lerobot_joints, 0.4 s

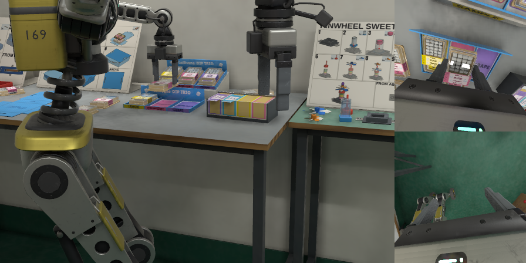R joints -15 117 9 106 114 -76 19, 378 -410 223, 0 0 -100, 0 -100 0, 110. L joints 97 109 -109 117 -98 80 -110, 253 485 84, 0 0 -100, 88 -48 0, 56. Torso joints 409. Base. Camera 127 -1309 435, 12 95 -29, 99 -13 -2
{"right_j1.pos": -15.4, "right_j2.pos": 117.5, "right_j3.pos": 9.3, "right_j4.pos": 105.9, "right_j5.pos": 114.0, "right_j6.pos": -76.1, "right_j7.pos": 19.0, "right_grip.pos": 100, "left_j1.pos": 96.5, "left_j2.pos": 109.3, "left_j3.pos": -109.0, "left_j4.pos": 117.0, "left_j5.pos": -97.6, "left_j6.pos": 79.7, "left_j7.pos": -110.0, "left_grip.pos": 51, "t1.pos": 409.1, "forward.pos": 0.0, "left.pos": 0.0, "turn_left.pos": 0.0}

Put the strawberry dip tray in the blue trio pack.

{"right_j1.pos": -15.4, "right_j2.pos": 117.5, "right_j3.pos": 9.4, "right_j4.pos": 105.9, "right_j5.pos": 114.0, "right_j6.pos": -76.1, "right_j7.pos": 19.0, "right_grip.pos": 100, "left_j1.pos": 96.2, "left_j2.pos": 109.1, "left_j3.pos": -109.6, "left_j4.pos": 116.9, "left_j5.pos": -98.0, "left_j6.pos": 78.7, "left_j7.pos": -109.6, "left_grip.pos": 48, "t1.pos": 409.0, "forward.pos": 0.0, "left.pos": 0.0, "turn_left.pos": 0.0}
